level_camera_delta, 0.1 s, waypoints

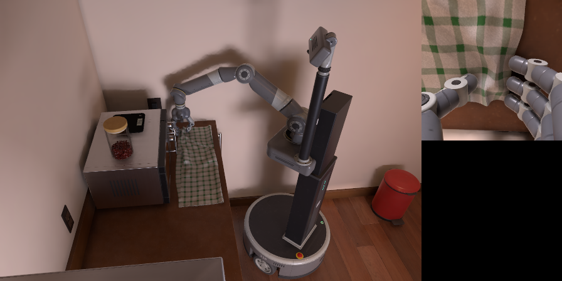R -196 1228 1589, 0 100 0, -100 0 -9, 39, tips 0 -31 175, 30 31 178, 0 31 178, -30 31 178. Camera 2166, -1 64 77, 100 1 0

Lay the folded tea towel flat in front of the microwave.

R498504499499499500491t500508499i500495499m500495499r500495499
